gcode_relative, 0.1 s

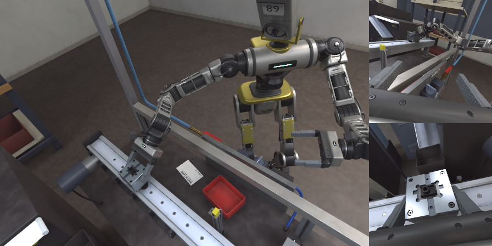R 488 -644 267, 58 -58 -57, -71 -71 0, 80. L 493 -68 303, -25 -96 -9, -97 25 0, 110. Camera 962 -363 967, -70 -9 -71, 4 99 -16

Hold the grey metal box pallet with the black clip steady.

T1 G91 G1 X-1.3 Y0.9 Z7.7 A0.0 B0.0 C0.0 S70.0
